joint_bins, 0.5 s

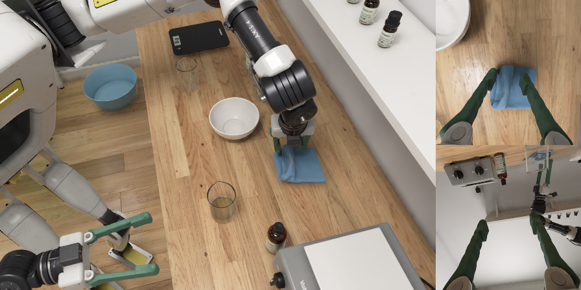R joints 42 29 -47 135 0 -34 30, 513 5 191, 70 72 -2, -72 70 0, 90. L joints 137 31 -133 78 -75 14 73, 624 452 58, -6 27 -96, 86 50 8, 50. Torso joints 455. Camera 792 -105 828, -36 48 -80, 85 53 -6

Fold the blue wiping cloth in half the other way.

128 129 128 128 128 129 129 185 143 197 146 202 153 72 142 103 128
